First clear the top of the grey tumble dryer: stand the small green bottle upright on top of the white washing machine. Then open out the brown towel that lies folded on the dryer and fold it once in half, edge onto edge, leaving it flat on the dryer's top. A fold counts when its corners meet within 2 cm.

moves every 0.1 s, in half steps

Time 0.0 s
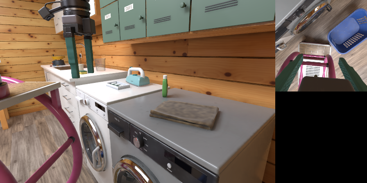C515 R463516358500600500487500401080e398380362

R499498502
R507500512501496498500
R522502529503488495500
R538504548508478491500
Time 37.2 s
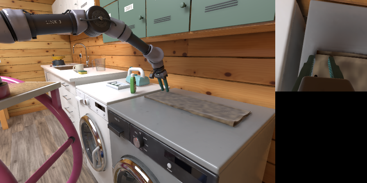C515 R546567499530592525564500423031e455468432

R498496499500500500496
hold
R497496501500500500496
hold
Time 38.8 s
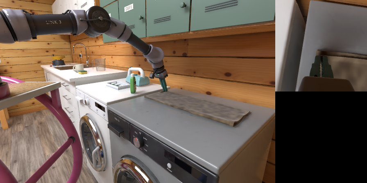C515 R547567499530592525564500423004e455467432

R498454466508502491500
R498444456509504489506
R497444453509504489500
R497450460508504488500
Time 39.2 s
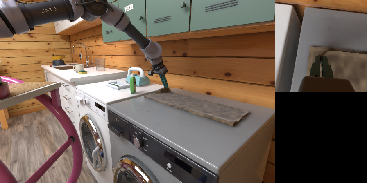C515 R546558492537588530562500422004e454450427

R501464469505502492500
R497480486
hold
R497498501
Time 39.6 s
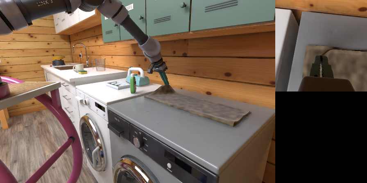C515 R547553488541586532562500421004e453444423

hold
hold
hold
R480480487502508504500
R461462472505518508500
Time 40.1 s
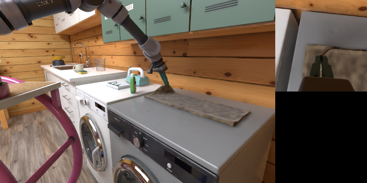C515 R546553487540586531560501420004e453442423

R441440459507524514500
R431436453508528517500
R426436449507532519500
R425448454504534519500
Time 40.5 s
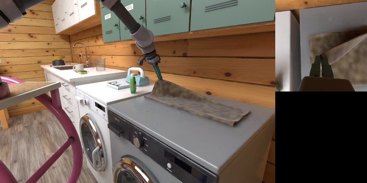C515 R533541478537588529543511411004e444425420

R430460457503534521500
R432470461503534521500
R437480461503534521500
R436488463501534520500
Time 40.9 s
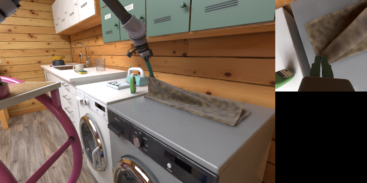C515 R519535470531592523519518403004e434414419

R439498462499532521500
R441504466499532521500
R445514467496534521500
R445520467494534520500
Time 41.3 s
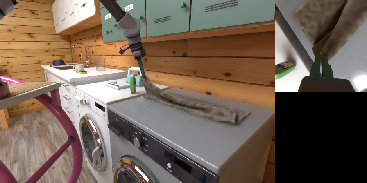C515 R508536462522596516493518402004e427411421

R447526468492534519500
R449530469495534518500
R450534470495534518500
R453538469494534517500
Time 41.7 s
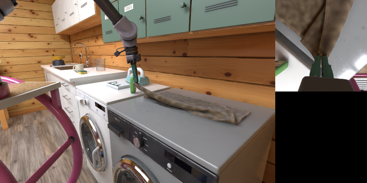C515 R498542456512599508468511406004e425412425

R455544473492534516500
R460548474490536515500
R463554476491536513500
R466554478491534513500
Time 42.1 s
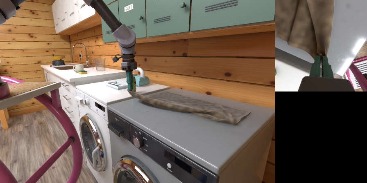C515 R489552451502600500445501417004e425418431

R471552481492528512500e505538532
R478546486495520508500
R482544491497510505500
R489542491
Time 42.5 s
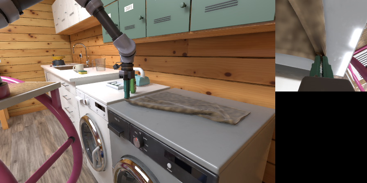C515 R485563448495600496433494426004e427425436

R492526495499500502500
R497508498
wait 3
R498498499500500500530
hold
hold
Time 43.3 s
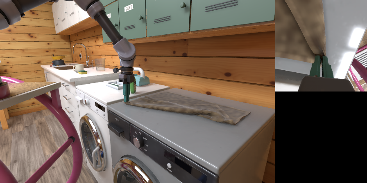C515 R484566447494600496433493426004e428427437

hold
hold
hold
R498492499501500498500
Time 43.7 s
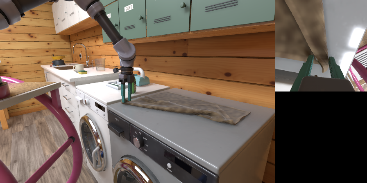C515 R484566447494600496433493426034e428427437

R501470498502500497500
R509446494503498495500
R540438486502492489500
R572446478502486487500
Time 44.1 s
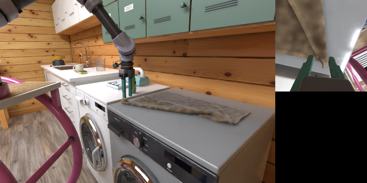C515 R488558446498600497435497424034e426421434

R598460473500482486500
R609470471500480486500
R611478472498478484500
R611480472498478484500
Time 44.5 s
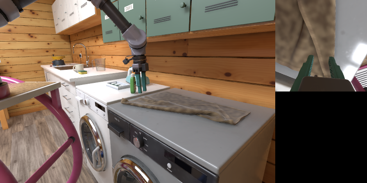C515 R506552441507600498444502417034e433422428

R612482475498478484500
R613484476499478483500
R611488479498478482500
R613490480497480479504
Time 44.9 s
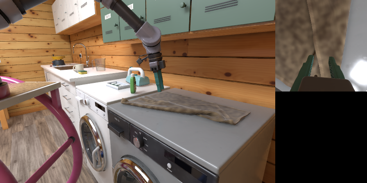C515 R532549436520598498460507409034e443428423

R616496483495482478500
R617500485492482476506
R616506487491484473500e537562502
R614508490491484473509
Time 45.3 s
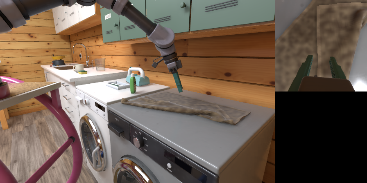C515 R557549433536593497473507404040e452439421

R616510490491484473500
R613508492491484473500
R595506493494488477500
R570504495495490482500
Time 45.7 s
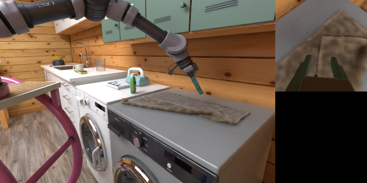C515 R577552431550587496484505401043e461453419

R537502498
hold
hold
hold
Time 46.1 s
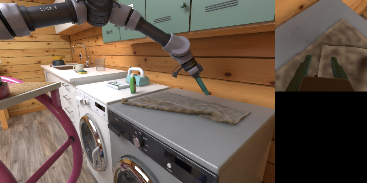C515 R584553431555584497487504401043e463457418

R513512492498502499500
R526528486496506499500
R534544477494508501500
R535540480494508501500
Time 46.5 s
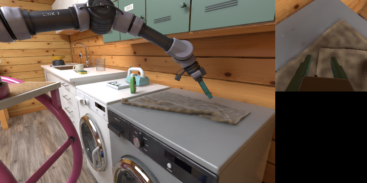C515 R589558428554584493484502401043e466467417

R525538483496506499500
R512530493498504499500
R502524497
R501520498500500500500
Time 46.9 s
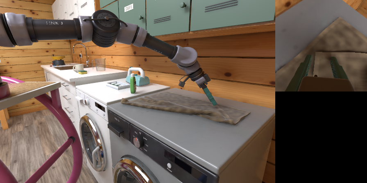C515 R592564426554584489481500402043e469479414

R497514501
hold
R497496501
hold
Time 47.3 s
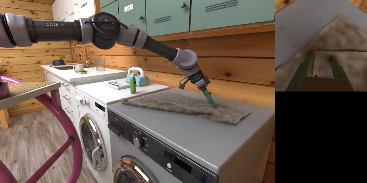C515 R592567426553584490481500402043e469480414

R498496499500500500496
hold
hold
R497496501500500500496
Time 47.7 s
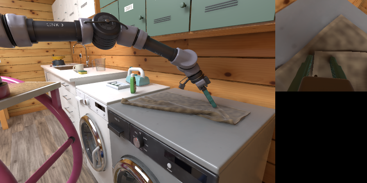C515 R592567426553584490481500402037e469480414

R497496501500500500496
R497496501500500500496
R498496499500500500496
R498496499500500500496
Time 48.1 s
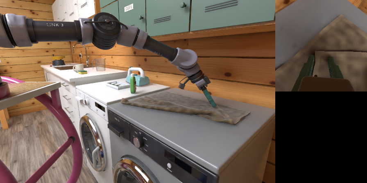C515 R592567426553584489481500402029e469480414

R498498499500500500496
R497498501501500498496
R497498501501500498496
R497496501500500500496
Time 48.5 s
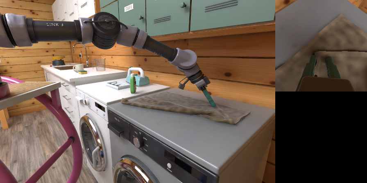C515 R592567426554584490481500402021e469480414

R500496500500500500496
R500496500500500500496
R498496499500500500496
R498496499500500500496
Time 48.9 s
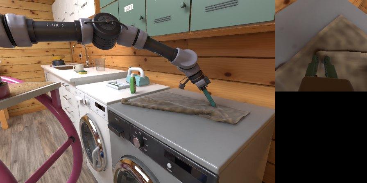C515 R592567426553584490481500402013e469481414

R498496499500500500496
R497498501500500500496
R497496501500500500497
hold
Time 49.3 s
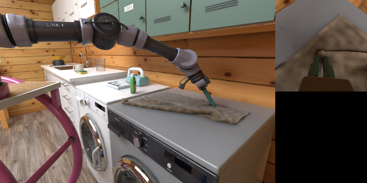C515 R592567426553584490481500402008e469481414

R498496499500500500497
hold
R497494498
R484480495502500501500
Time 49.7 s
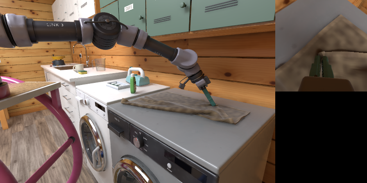C515 R592567426553584490481500402004e469480414

R468462491503500502500
R455446488508498503500
R450446485508498505500
R455450485507498507500
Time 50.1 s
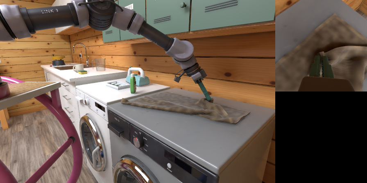C515 R584557423551586494482504402004e465462415

R463458490
R477474495503500502500
hold
hold
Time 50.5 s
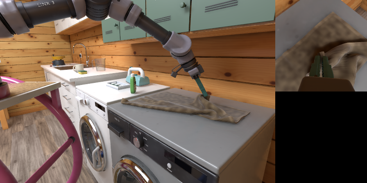C515 R580553423550587496482506402004e463452414

hold
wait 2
R485480483501498503500
R470462466503496507500
R454444449506496509500
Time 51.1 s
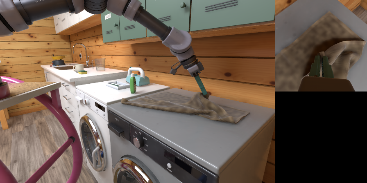C515 R577549418547588498484507402004e462447411

R445440441506496513500
R440440430504496517500
R439452422504496519500
R439466415504500524500
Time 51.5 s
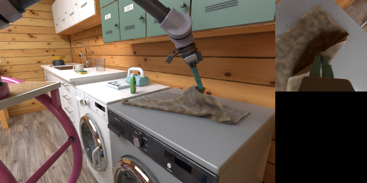C515 R565539404537593502485508401004e459430399

R438478408501502527500
R442492405500502529500
R449504402500500529500e510494452
R457522401500500526500
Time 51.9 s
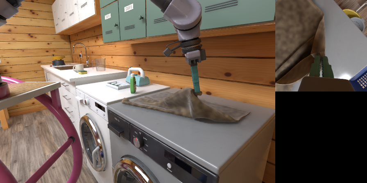C515 R555538386521598502483506402004e459424388

R464538405497500522500
R473550409496502521500
R481556416495500518500
R492560428497500515500
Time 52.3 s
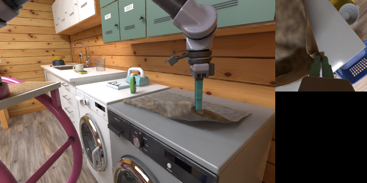C515 R549549366505600500483501402004e465431379

R500564441499500509500
R508562455498500506500
R508554465499500504500
R508548477
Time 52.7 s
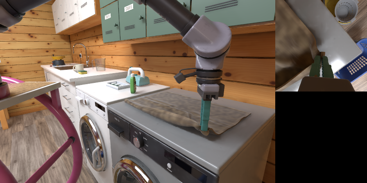C515 R551562357500600500482500402004e472442373

R507540485
R503524495
hold
hold
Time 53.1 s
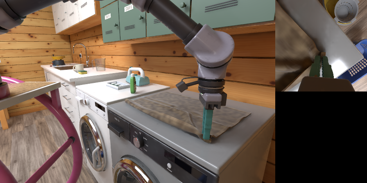C515 R552566355500600500482500402004e474447371

hold
hold
hold
R498498503
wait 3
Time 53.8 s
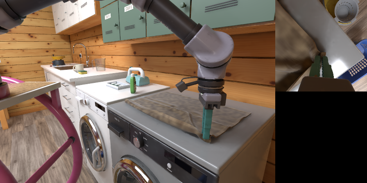C515 R552566356500600500482500402004e474447371

hold
R499496502500500500530
hold
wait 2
R498494499
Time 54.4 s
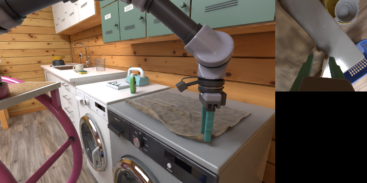C515 R552566356500600500482500402034e474447371

R497480498500492500500
R493464496500482500500
R491456496500470500500
R490458493500464500500
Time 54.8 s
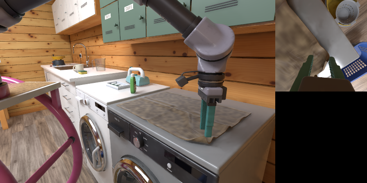C515 R551561355500600500494500400034e472442370

R489470495500462500500
R490478493500462500500
R489484495500460500500
R490482493500460500500
